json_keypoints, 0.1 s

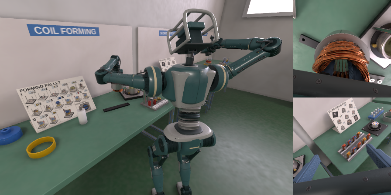R 405 -319 444, 88 0 -47, 1 -100 0, 110. L 485 411 190, -1 -1 -100, 59 -81 0, 28. Base. Camera -675 419 599, 88 -21 -43, -23 -97 2
{"right": {"points": [298.6, -319.3, 500.4, 404.4, -254.0, 444.0, 405.0, -384.0, 444.5]}, "left": {"points": [485.9, 411.7, 310.0, 499.3, 391.4, 190.1, 471.1, 430.3, 189.9]}, "base": [0.0, 0.0, 0.000]}

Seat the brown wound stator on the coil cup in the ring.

{"right": {"points": [296.4, -321.2, 500.3, 402.3, -255.7, 444.3, 403.0, -385.7, 444.6]}, "left": {"points": [481.2, 398.1, 321.0, 508.0, 361.3, 201.6, 456.4, 432.6, 200.4]}, "base": [0.1, 0.0, 0.000]}
